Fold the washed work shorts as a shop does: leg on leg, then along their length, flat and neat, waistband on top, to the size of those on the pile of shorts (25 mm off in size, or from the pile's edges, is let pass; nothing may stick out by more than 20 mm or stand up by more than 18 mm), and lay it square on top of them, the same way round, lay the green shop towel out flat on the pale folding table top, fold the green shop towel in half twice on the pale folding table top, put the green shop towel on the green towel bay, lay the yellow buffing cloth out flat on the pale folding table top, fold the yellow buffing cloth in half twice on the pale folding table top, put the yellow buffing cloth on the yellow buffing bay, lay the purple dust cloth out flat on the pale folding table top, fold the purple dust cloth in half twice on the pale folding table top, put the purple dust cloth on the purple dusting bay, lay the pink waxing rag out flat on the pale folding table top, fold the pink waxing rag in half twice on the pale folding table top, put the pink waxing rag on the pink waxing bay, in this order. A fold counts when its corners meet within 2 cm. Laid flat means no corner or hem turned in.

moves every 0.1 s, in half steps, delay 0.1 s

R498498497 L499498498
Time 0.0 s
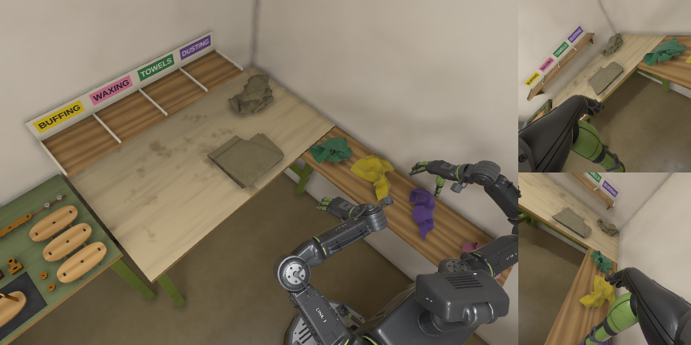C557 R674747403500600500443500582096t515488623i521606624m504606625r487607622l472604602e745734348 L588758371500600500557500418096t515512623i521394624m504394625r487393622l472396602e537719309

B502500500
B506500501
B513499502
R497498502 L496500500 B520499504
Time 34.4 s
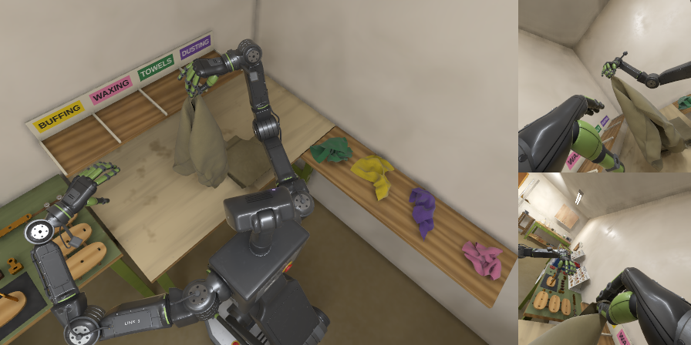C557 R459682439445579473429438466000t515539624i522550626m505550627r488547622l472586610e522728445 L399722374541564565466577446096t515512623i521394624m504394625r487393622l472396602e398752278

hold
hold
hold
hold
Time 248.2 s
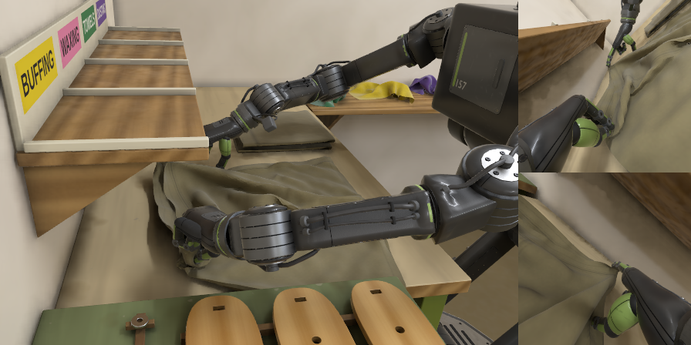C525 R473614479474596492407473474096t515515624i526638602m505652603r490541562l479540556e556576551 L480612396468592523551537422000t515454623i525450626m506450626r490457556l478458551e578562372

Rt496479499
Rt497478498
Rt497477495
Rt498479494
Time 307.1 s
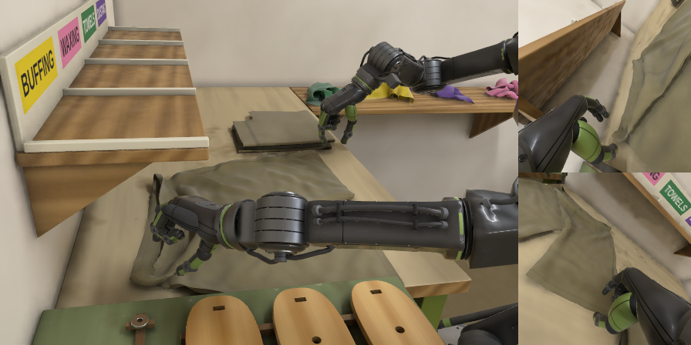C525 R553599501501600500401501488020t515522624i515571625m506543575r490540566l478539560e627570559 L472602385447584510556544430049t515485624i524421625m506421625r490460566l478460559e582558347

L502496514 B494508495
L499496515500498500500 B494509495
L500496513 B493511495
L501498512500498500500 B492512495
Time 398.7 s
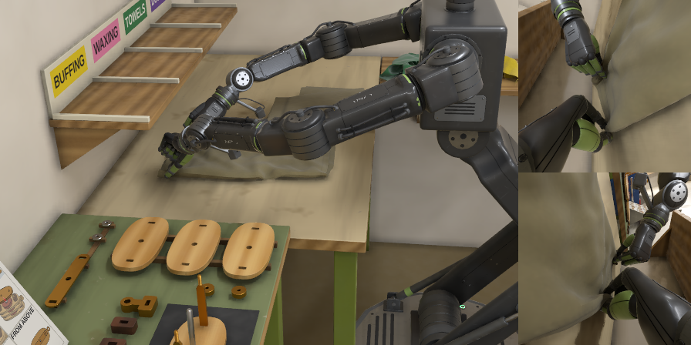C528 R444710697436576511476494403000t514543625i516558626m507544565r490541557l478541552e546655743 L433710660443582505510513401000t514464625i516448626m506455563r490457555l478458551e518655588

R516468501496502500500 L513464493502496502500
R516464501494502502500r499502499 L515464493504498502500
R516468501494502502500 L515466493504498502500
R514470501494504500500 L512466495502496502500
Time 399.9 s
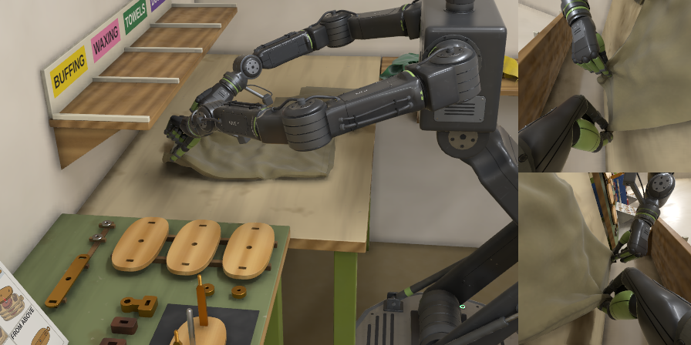C528 R449700696437577507472486405000t515543625i516558626m507545563r489543556l478542551e549649751 L438698658441581506514517402000t514464625i516448626m506455563r490457555l478458551e518645577

R543474493496506500500 L543470493
R547468494496506498500 L547464492
R545462493496506498500 L549460492
R543458493 L547456490
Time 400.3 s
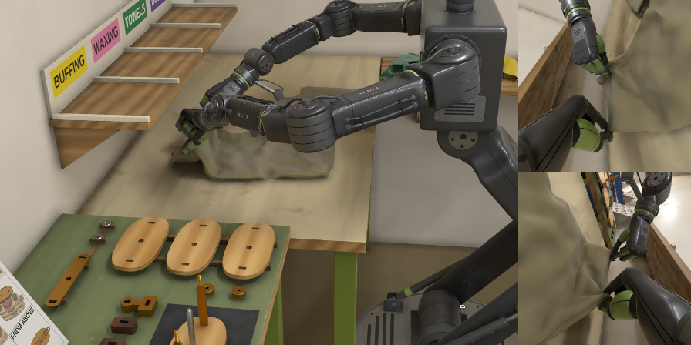C528 R457695695438578507469484406000t515543625i516558626m507545563r489543556l478542551e553643758 L446692657441580506514517402000t514464625i516448626m506455563r490457555l478458551e519643570

R541456493498502500500 L543454489
R541452493 L539450489
R537450493 L537446491
R533448492e511472513 L535442491e508468479
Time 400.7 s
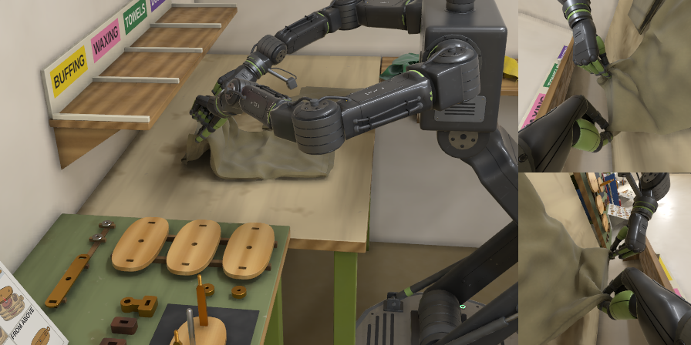C528 R466686693438578507467483407000t515543625i516558626m507545563r489543556l478542551e557640763 L455683655441580506514517402000t514464625i516448626m506455563r490457555l478458551e522640563

R529446492 L535442493
R527444494 L533438494
R524444496 L531438494
R520440498 L524436496
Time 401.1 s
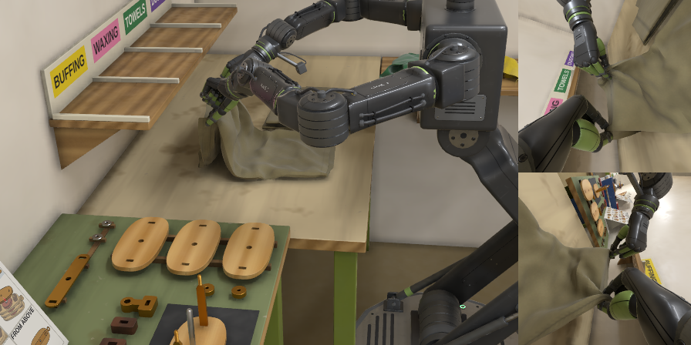C528 R472675692438578507467483407000t515543625i516558626m507545563r489543556l478542551e560635766 L462671654441580506514517403000t514464625i517448626m506455563r490457555l478458551e524634558

R516440499 L520438496
R512444499 L516442497
R510452499 L514448499
R508458499 L512456501
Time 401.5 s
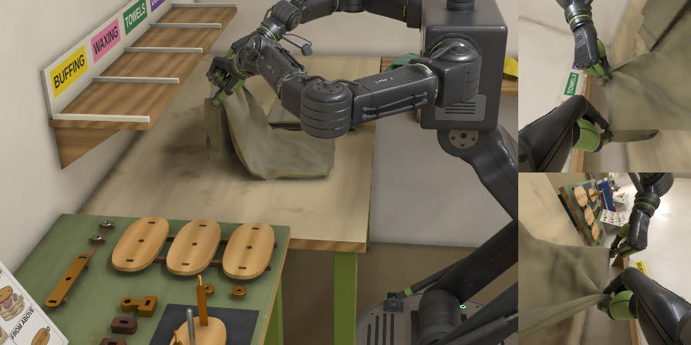C528 R475661691438578507467483407000t515543625i516558626m507545563r489543556l478542551e562628767 L467657653441580506514517403000t514464625i517448626m506455563r490457555l478458551e525627557

R508466499 L510466501
R506480500 L506480500
R504492500
hold
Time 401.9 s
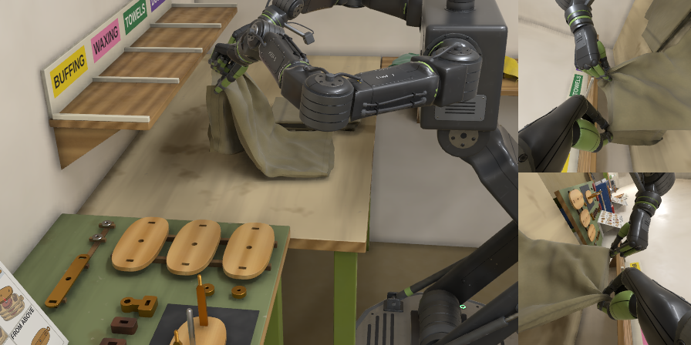C528 R476656691438578507467483407000t515543625i516558626m507545563r489543556l478542551e562626768 L468652654441580506514517402000t514464625i517448626m506455563r490457555l478458551e525625557

hold
hold
hold
R504496498 L504496498
R510490497 L512488499
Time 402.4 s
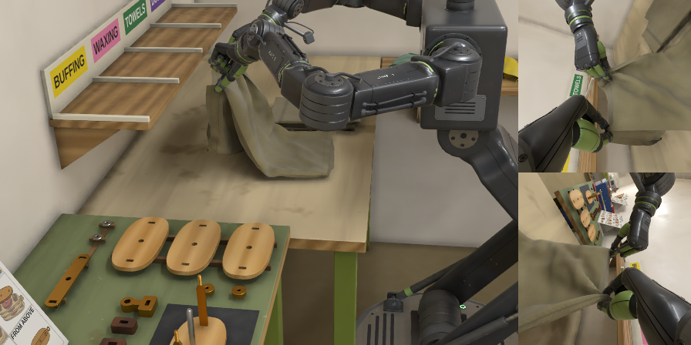C528 R476656691438578507467483407000t515543625i516558626m507545563r489543556l478542551e562626767 L468652654441580506514517402000t514464625i517448626m506455563r490457555l478458551e525625557

R520482496 L520476498
R535474491500502500500 L534466497e507478492
R547468488500502498500 L548460498
R555468488e517480511 L557462494502500500500
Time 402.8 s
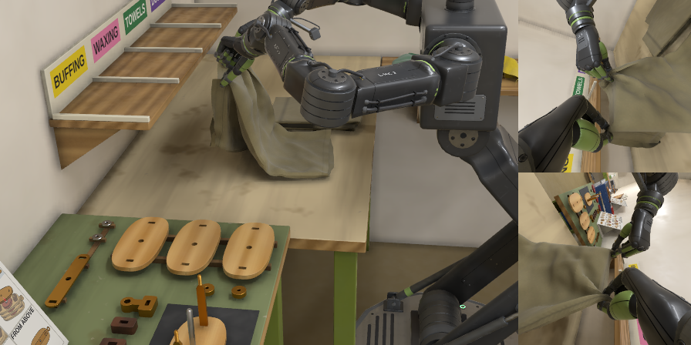C528 R481652690438578508466483407000t515543625i516558626m507545563r489543556l478542551e563625768 L473647653441580506514517403000t514464625i517448626m506455563r490457555l478458551e526623556

R557476490 L557472492
R555488490 L557484490
R553494490 L557490492
R553496490 L557494488
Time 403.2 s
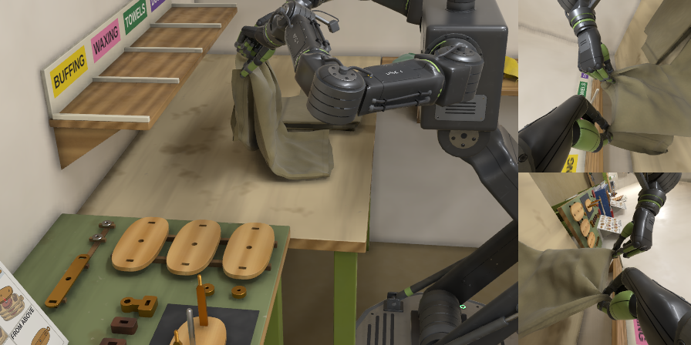C528 R493648688439579508466483407000t515543625i516558626m507545563r489543556l478542551e567622771 L486642652441580506514518403000t514464625i517448626m506455563r490457555l478458551e528620552

R553494488 L561496489
R545494489 L551496490
R533496494 L537498491e511490491
R516498497e506494502 L518498495
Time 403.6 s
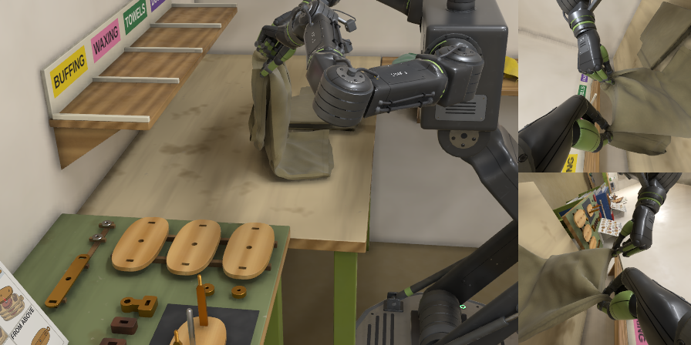C528 R504648686439579508466483407000t515543625i516558626m507545563r489543556l478542551e571622773 L497642649441580506514518403000t514464625i517448626m506455563r490457555l478458551e532619548

hold
hold
hold
hold
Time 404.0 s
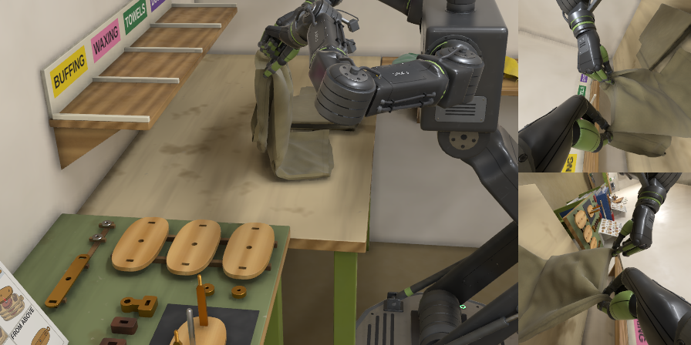C528 R504648686439579508466483407000t515543625i516558626m507545563r489543556l478542551e571621773 L498642649441580506514518403000t514464625i517448626m506455563r490457555l478458551e532619548

hold
hold
hold
hold
hold
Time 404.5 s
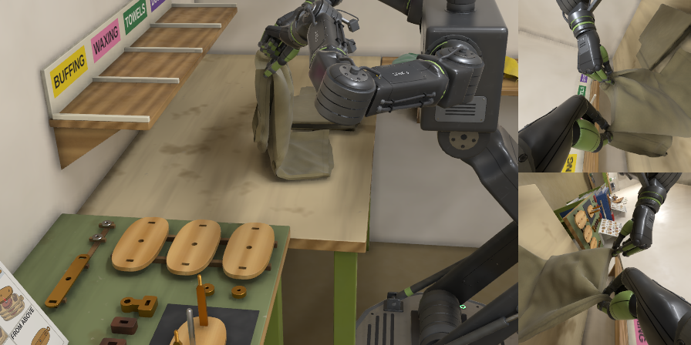C528 R504648685439579508466483407000t515543625i516558626m507545563r489543556l478542551e571621773 L498642649441580506514518403000t514464625i517448626m506455563r490457555l478458551e532619548

R500498500 L500498500 B499500500
R498498500 L498498500 B498500500
R496498500 L496498500 B497500500
R494496502 L494498500 B496500500
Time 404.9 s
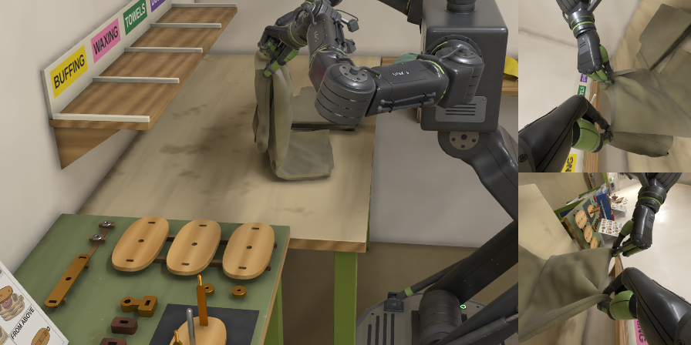C528 R504648685439579508466483407000t515543625i516558626m507545563r489543556l478542551e571621773 L498642649441580506514518403000t514464625i517448626m506455563r490457555l478458551e533619548

R492498501 L492498501 B494500500
R490498501 L490496501 B493500500
R490498501 L490496501 B493500500
R486496501 L486498501 B492499500
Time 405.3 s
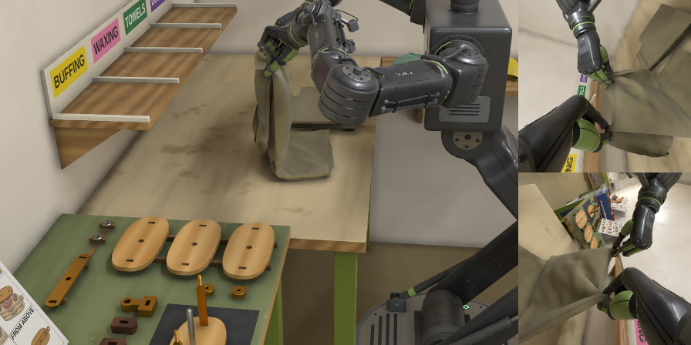C528 R504648685439579508466483407000t515543625i516558626m507545563r489543556l478542551e573621772 L498642649441580506514518403000t514464625i517448626m506455563r490457555l478458551e534619548

R482498503 L482498501 B491499500
R482498503 L482498503 B490500500
R482498503 L482496503500500500500 B489500500
R482498503 L480498502 B488500500
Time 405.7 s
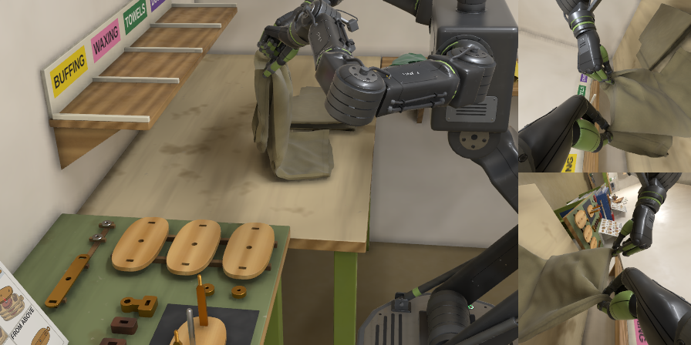C528 R503648686439579508466483407000t515543625i516558626m507545563r489543556l478542551e575621771 L497642649441581506514518403000t514464625i517448626m506455563r490457555l478458551e537620548

R480498502 L480498502 B488499500
R476498504 L478498502 B487499500
R474498504 L474496504 B486500500
R474496504 L474496504 B486500500
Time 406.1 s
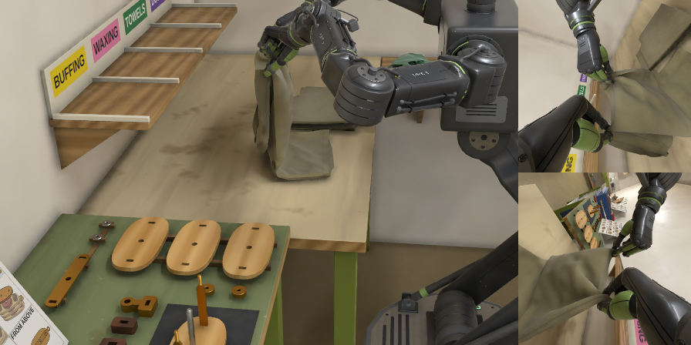C528 R503648686439579508466483407000t515543625i516558626m507545563r489543556l478542551e579622768 L497642649441581506514518403000t514464625i517448626m506455563r490457555l478458551e542620550

R474496502 L474496502 B485499500
R472498504e489496491 L472498502 B485499500
R471498506 L471498506 B484500500
R470496504 L471498506 B484500500
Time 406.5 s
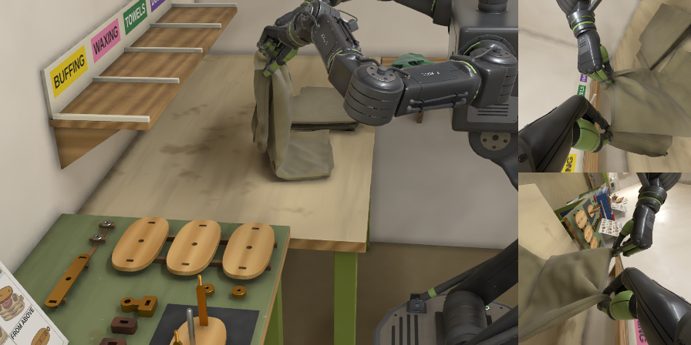C528 R503648686439579508466483407000t515543625i516558626m507545563r489543556l478542551e582622766 L497642649441581506514518403000t514464625i517448626m506455563r490457555l478458551e546621551

R470498504 L470498504 B483499500
R468496504 L468496502e493496512 B483499500
R468496504 L470496504 B483500500
R470496504 L469496506 B483500500
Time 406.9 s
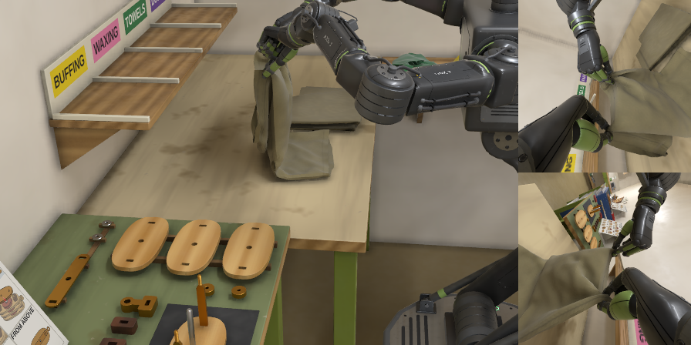C528 R503648686439579508466483407000t515543625i516558626m507545563r489543556l478542551e587622762 L497642649441581506514518403000t514464625i517448626m506455563r490457555l478458551e553620553

R468498504 L468498504 B483499500
R467498506 L468496504 B482499501
R469496506 L469496506 B482500501
R470496504 L470496504 B483500500
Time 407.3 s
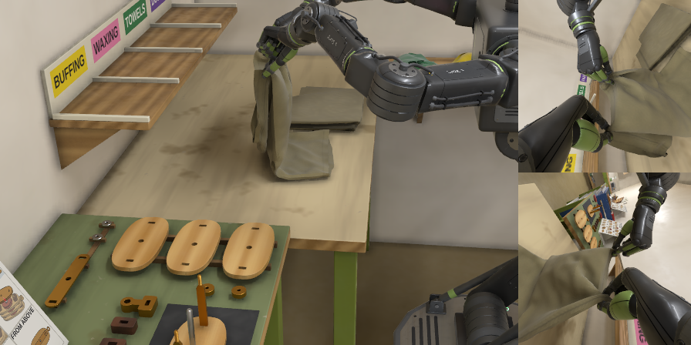C528 R503648685439579508466483407000t515543625i516558626m507545563r489543556l478542551e590622759 L497642649441581506514518403000t514464625i517448626m506455563r490457555l478458551e557621554

R470496504e485498485 L470496502 B484499500
R468498504 L468498504 B483499500
R469498506 L469498506 B483500500
R472498504 L471496506 B484500500
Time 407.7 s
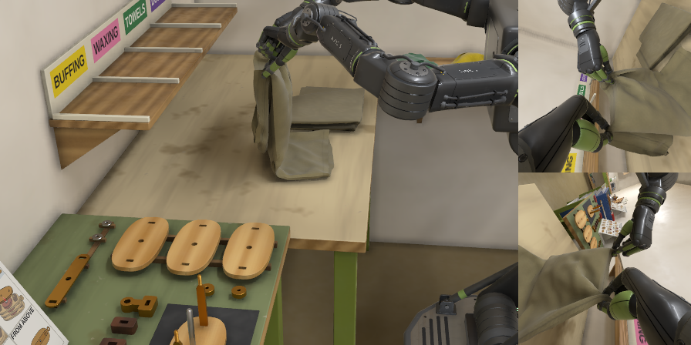C528 R503648685439579508466483407000t515543625i516558626m507545563r489543556l478542551e595622753 L497642649441581506514518403000t514464625i517448626m506455563r490457555l478458551e563621558

R472496504 L472496502 B485499500
R472496504 L472498502 B485499500
R474498504 L474498504 B485500500
R476498502 L476496504e493496519 B486500500
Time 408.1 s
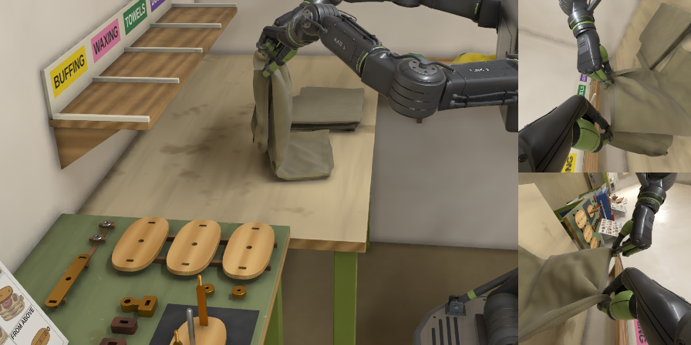C528 R503648685439579508466483407000t515543625i516558626m507545563r489543556l478542551e598623750 L497642649441581506514518403000t514464625i517448626m506455563r490457555l478458551e567622560

R476498502 L476496502 B486499500
R478496502 L478496502 B487499500
R480498504 L480498504 B488500500
R480496504 L482496503 B489500500
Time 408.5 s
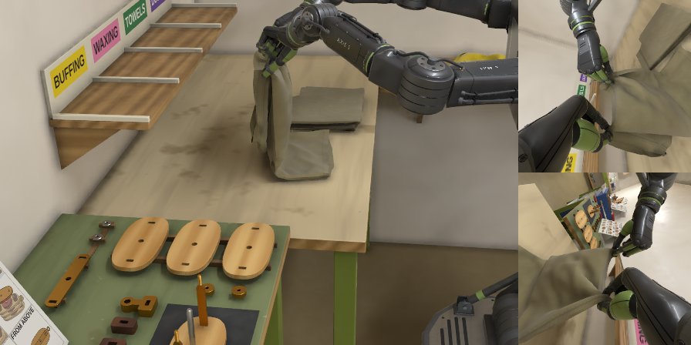C528 R503648685439579508466483407000t515543625i516558626m507545563r489543556l478542551e601624746 L497642649441581506514518403000t514464625i517448626m506455563r490457555l478458551e571622563

R482498501 L482498501 B490500500
R484496501 L484496501 B491500500
R486498501 L486496503 B491500500
R490498503 L490496501 B492499500
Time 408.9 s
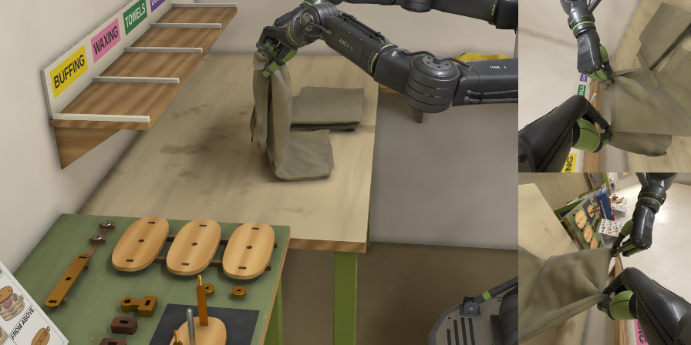C528 R503648685439579508466483407000t515543625i516558626m507545563r489543556l478542551e603625742 L497642649441581506514518403000t514464625i517448626m506455563r490457555l478458551e574622566

R492498501 L492498501 B494499500
R492496501 L492498501 B495500500
R492498501 L492498501 B495500500
R494498500 L496498500 B496500500
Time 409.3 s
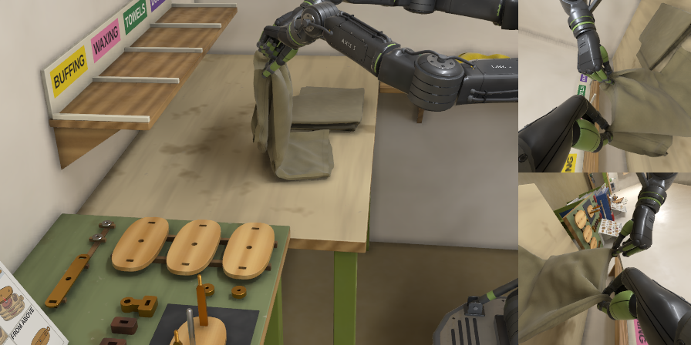C528 R503648685439579508466483407000t515543625i516558626m507545563r489543556l478542551e604625739 L497642649441581506514518403000t514464625i517448626m506455563r490457555l478458551e576622568

R500496500 L500496500 B497500500
hold
R502496500
hold
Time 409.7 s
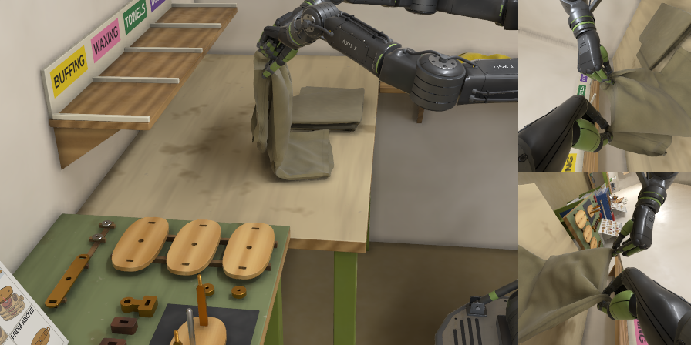C528 R503648685439579508466483407000t515543625i516558626m507545563r489543556l478542551e605625738 L497642649441581506514518403000t514464625i517448626m506455563r490457555l478458551e577623569

hold
L502496498
hold
hold
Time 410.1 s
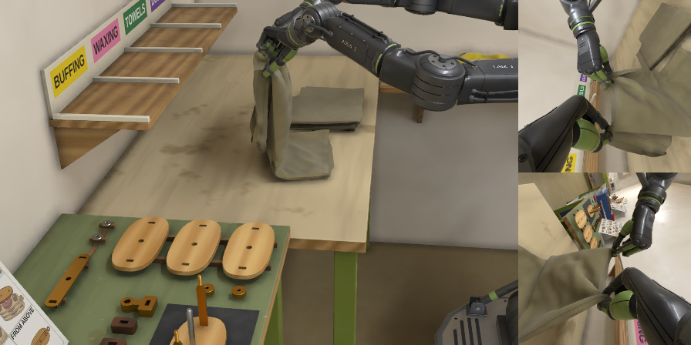C528 R503648685439579508466483407000t515543625i516558626m507545563r489543556l478542551e605625738 L497642649441581506514518403000t514464625i517448626m506455563r490457555l478458551e577623569

hold
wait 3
R516506497 L516504499
R528516498502500502500 L530512498500500502500
R538524497502500504500 L541522493500500504500
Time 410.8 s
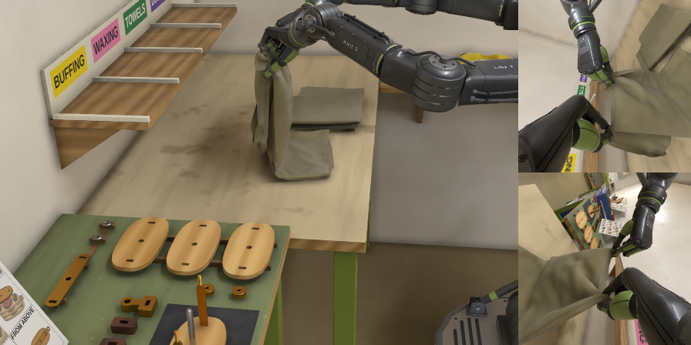C528 R505649685439579508466483407000t515543625i516558626m507545563r489543556l478542551e605625739 L498643649441581506514518403000t514464625i517448626m506455563r490457555l478458551e578623568

R546526496502500506500 L549526492500500506500
R551532494502502506500 L555534490498500506500
R553536492502502504500 L561540493498498506500
R557540490502500504500 L563544491500498506500
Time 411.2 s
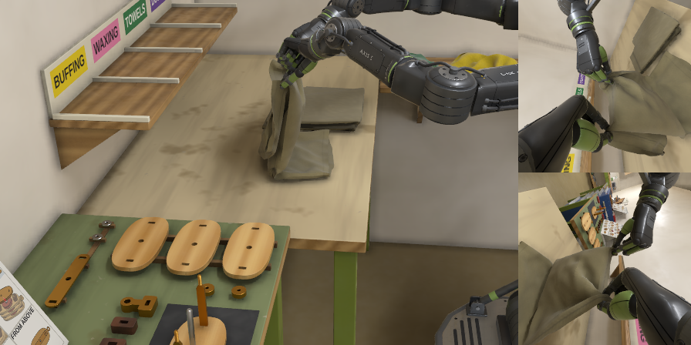C528 R515657684435576510466483407000t515543625i516558626m507545563r489543556l478542551e612629749 L510651647437577505514517403000t514464625i517448626m506455563r490457555l478458551e581626557

R557540490502500506500 L563544491500500504500
R559540490502500506500 L565548491498500504500
R557540490502500506500e526522524 L565548491498500506500e516522469
R553540492502502504500 L561548491500500506500
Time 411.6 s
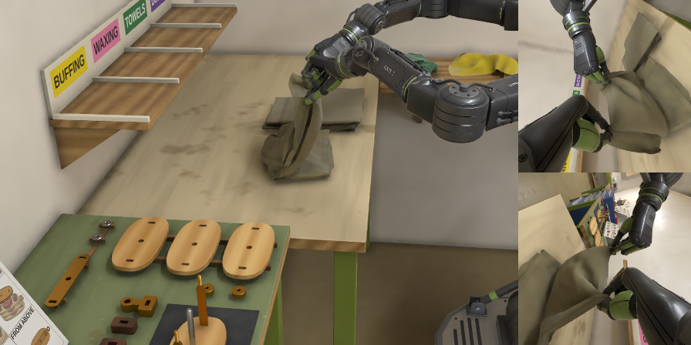C528 R526665682432573511467483407000t515543625i516558626m507545563r489543556l478542551e617633754 L522660645434575504514517402000t514464625i517448626m506455563r490457555l478458551e584631550

R553542492502502504500 L559548488500498504500
R555544490502500504500 L557550490500498504500
R555544490502500504500 L559550490500500506500
R553544492502502504500 L559550490498500506500
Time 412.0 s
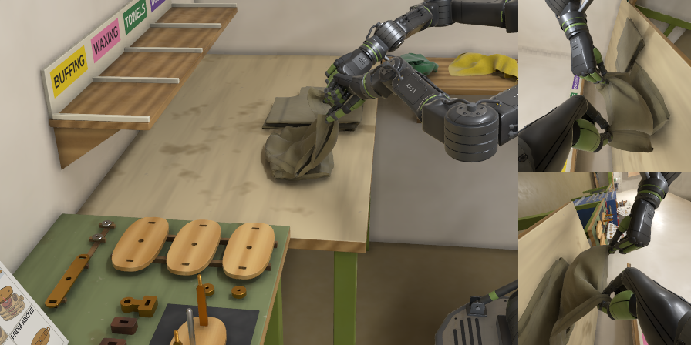C528 R537674680430570512467483407000t515543625i516558626m507545563r489543556l478542551e622640758 L534671643431572504514518403000t514464625i517448626m506455563r490457555l478458551e588638545

R551544492504502504500 L559550490498498504500
R551544490504500506500 L555552492498498504500
R551546490 L549552492500500504500
R551548490502502504500 L549552490500500504500
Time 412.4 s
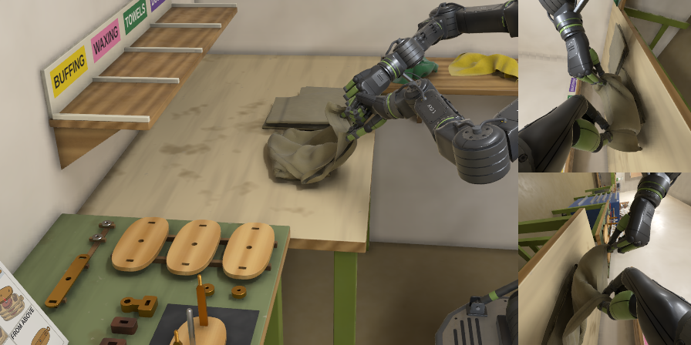C528 R548684678427567513467483407000t515543625i516558626m507545563r489543556l478542551e628650759 L546682641429570502514517403000t514464625i517448626m506455563r490457555l478458551e593647541

R551550490502502504500 L553550490500500504500
R553550490502500504500 L553552492498500504500e521538494
R553550494502500504500 L551554492498498504500
R549548494 L547552494500498504500
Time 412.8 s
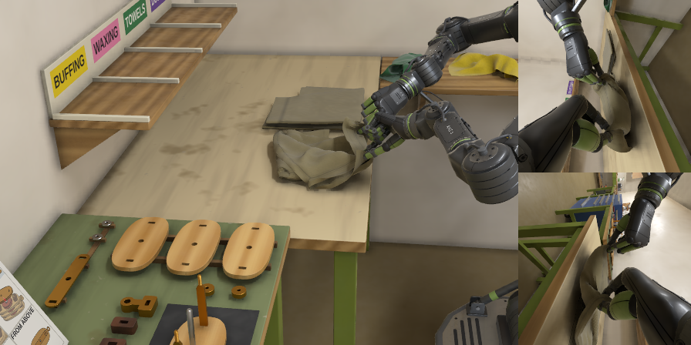C528 R560697676425565515467483407000t515543625i516558626m507545563r489543556l478542551e636663760 L558695639426567501514517403000t514464625i517448626m506455563r490457555l478458551e599659539

R541542493500502502500 L540544495500500504500
R533534494502502502500e520524498 L533536494
R524526496502500502500 L524528496
R514512497 L512514497
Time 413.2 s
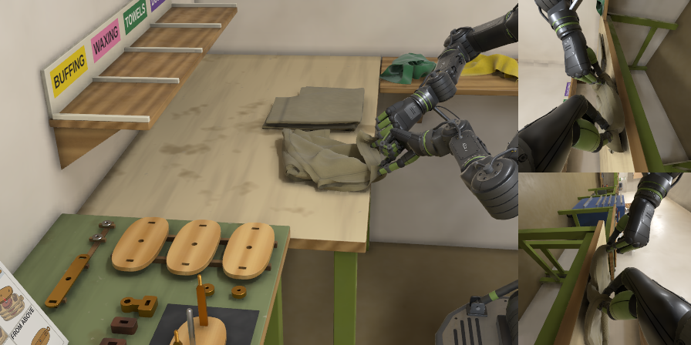C528 R567704675424563516466483407000t515543625i516558626m507545563r489543556l478542551e640668759 L564703638425566501514517403000t514464625i517448626m506455563r490457555l478458551e603664538

R506504498
R502498500 L502498500
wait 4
R500498502
hold
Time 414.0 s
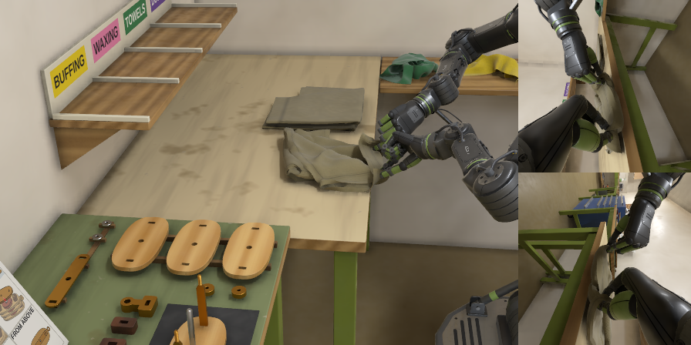C528 R568705675424563516467483407000t515543625i516558626m507545563r489543556l478542551e642669759 L565704638425566501514517402000t514464625i517448626m506455563r490457555l478458551e604665538

hold
hold
R500498500 L498500500
R496500500 L494502500
R492504501 L490504501
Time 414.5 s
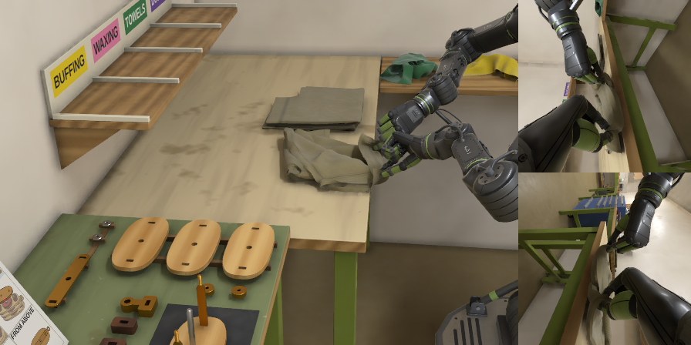C528 R567705675424563516467483407000t515543625i516558626m507545563r489543556l478542551e641669759 L565705638425566501514517402000t514464625i517448626m506455563r490457555l478458551e604665538

R488506501 L488506501
R488506501 L486506501500500502500
R488504503 L484504501
R490504503 L488504501
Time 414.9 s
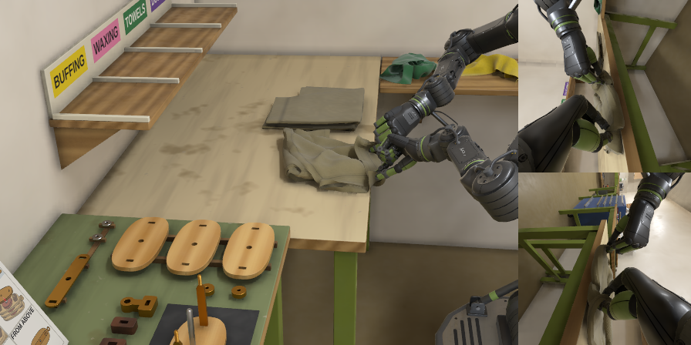C528 R565707675424563516467483407000t515543625i516558626m507545563r489543556l478542551e641669758 L562706638425566501514517402000t514464625i517448626m506455563r490457555l478458551e604665538

R494502502 L494504502
hold
hold
hold
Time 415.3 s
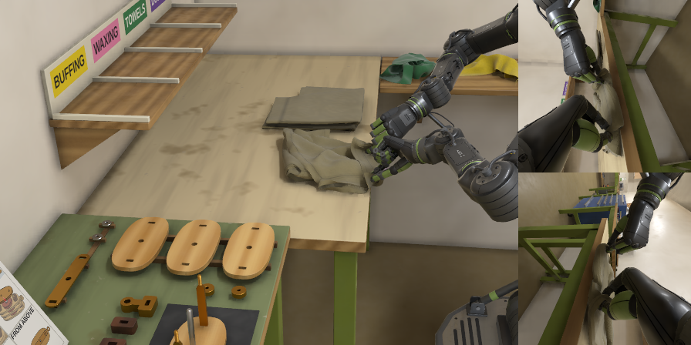C528 R563707676424563516467483407000t515543625i516558626m507545563r489543556l478542551e640669758 L560707638425566501514517402000t514464625i517448626m506455563r490457555l478458551e603666539

Rt501510496i501488495m500500501r500500501 L500500498t502487496i502511496m500500501r500500501l500500501
R502500500t501499499i500497498m500500502r501498503l501499503 Lt501497498i500500499m500501505r499500503l501502502
Rt500486500i499508499m500500506r501497508l501497505 L502500498t501508499i499487500m500502510r500502508l501502505e496494500
Rt501482500i499511499m500499506r500498505l500499504 Lt500511500i498482500m500500508r500502505l501502507
Rt500484500i499512500l500499502 Lt501512500i499481498m500500506r500501503
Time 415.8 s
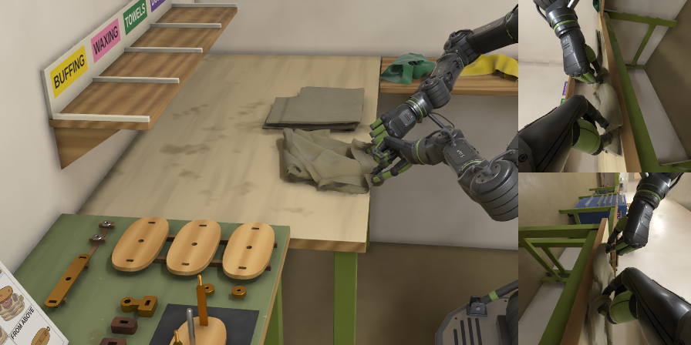C528 R563708676424563516467483407002t515536624i516561625m507545567r490541561l479539555e640669758 L560708638425566501514517402002t515467624i516443626m506457570r490459561l479461554e603665539

Rt500492500i499506500m500500502r500500502l500500502 Lt500506500i499491499r500500502
Rt500498500m500500502r500500502 Li500498500l500500502
Rr500500502l500500502 Lr500500502
R502498500i500499500m499500502r500500502l500500502 Lr500500502
R502498502m499500502r500500502 L502498498
Rm500500502 Lt500496500i500502500r500501501
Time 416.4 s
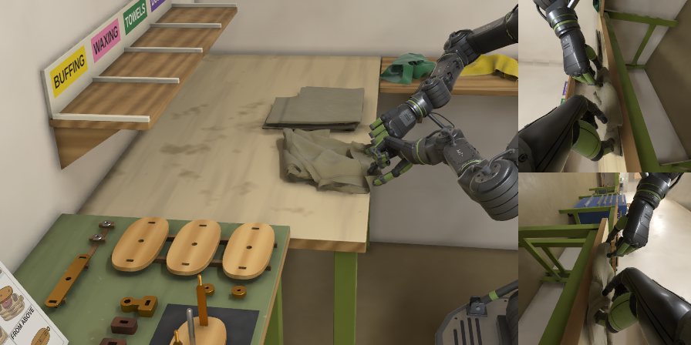C528 R563708676424563516467483407017t515525624i515570625m506544571r490540565l478539558e640669758 L560707638425566501514517402018t515476624i515431625m506456574r490459565l479461560e603665539

R504498502m500500502 L502498498t501492499i501506499m500500498r500500499l500500498
Rm500500502 L502498498t501489498i501510498m500500497r500500497l501500497
Lt501493498i501507498m500500497
L502498498t500498500i500502500m500500497r500500497l501499497
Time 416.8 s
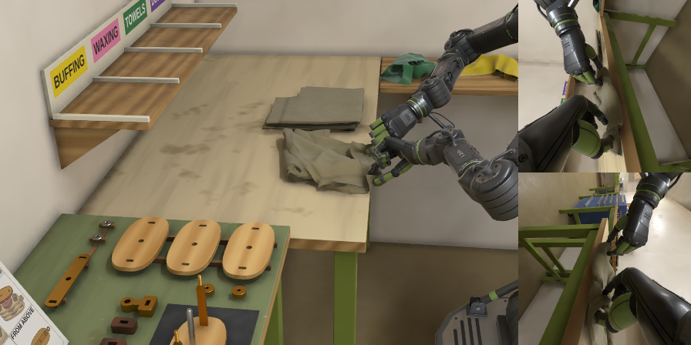C528 R563708676424563516467483407016t515525624i515569625m506543574r490540566l478539559e641669759 L560707637425566501514517402005t516467623i516438624m507456571r490459563l479461557e603665539

L504498496t499501501i499498501m500500497r500500497
R502496500 Lt499503501i499497501m500500497
Li499499501m500500499r500499499l500500499
Lm500500501r500500501l500500501
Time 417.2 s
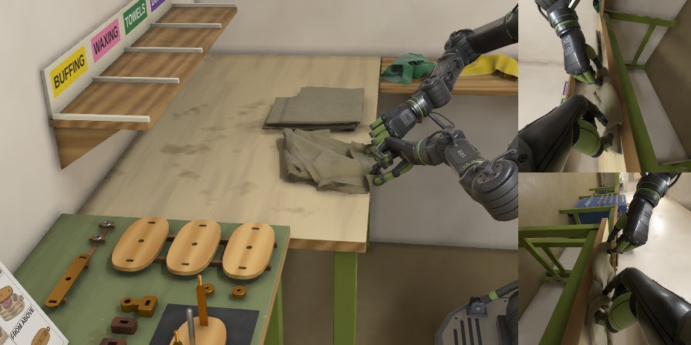C528 R563708676424563516467483407016t515525624i515569625m506543574r490540566l478539559e641669759 L561707637425566501514517402006t515468623i516438624m507456568r490459561l479460555e604665538

Li500499500m500500502
Li500500499m500500503r500500502l500500502
Li499500500r500500502
R504498500 Lt500500501i500500501m500500502l500500502
R512498501 L510496499r500500502
